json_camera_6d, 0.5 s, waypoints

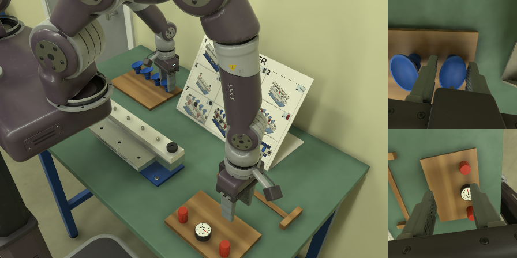R 94 169 821, 0 76 65, -70 47 -54, 50. L -99 -168 1411, 0 76 65, 59 53 -61, 43. Base. Camera 838, 0 -76 -65
{"right": {"position": [0.094, 0.169, 0.821], "rotation": [0.716, 0.458, -0.528, -0.699, 0.468, -0.541], "gripper": 0.050}, "left": {"position": [-0.099, -0.168, 1.411], "rotation": [0.804, -0.386, 0.452, 0.594, 0.525, -0.609], "gripper": 0.043}, "base": [0.000, 0.000, 0.000]}

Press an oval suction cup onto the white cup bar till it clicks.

{"right": {"position": [0.094, 0.169, 0.821], "rotation": [0.716, 0.458, -0.527, -0.699, 0.469, -0.541], "gripper": 0.050}, "left": {"position": [-0.099, -0.166, 1.412], "rotation": [0.804, -0.389, 0.451, 0.595, 0.525, -0.609], "gripper": 0.036}, "base": [0.000, 0.000, 0.000]}
